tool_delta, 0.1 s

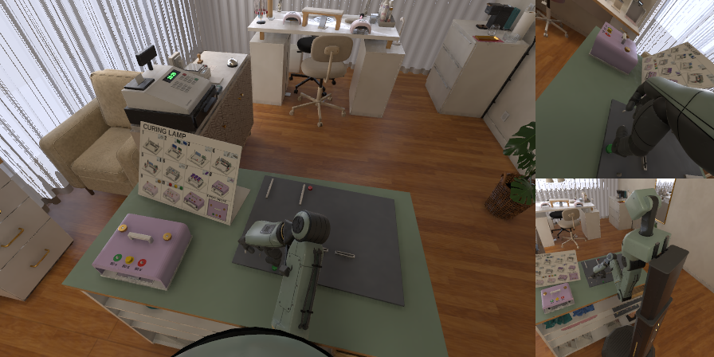R -22 734 380, -2 100 1, -87 -2 50, 23, tips 22 27 128, 22 86 130, 8 52 90, -13 48 80. Base. Camera 816, 0 72 70, 100 0 0

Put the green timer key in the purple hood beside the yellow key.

R484471528502500495499t500500500i500500500m500500500r500500500 B500500500
